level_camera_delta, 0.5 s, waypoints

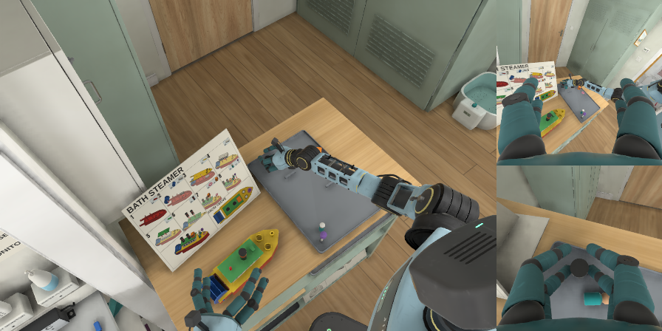R 0 1188 773, -63 64 44, 57 0 82, 20, tips 19 -18 131, 19 18 131, -19 19 131, -19 -19 131. L -81 748 200, 20 18 96, 92 -38 -12, 112, tips 19 66 131, 19 -66 131, -19 -66 131, -19 66 131. Base. Camera 1241, -5 85 53, 100 6 0

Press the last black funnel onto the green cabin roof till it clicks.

R500500500500500500486t500508500i500493500m500500500r500500500 L500500500500500500500 B500500500
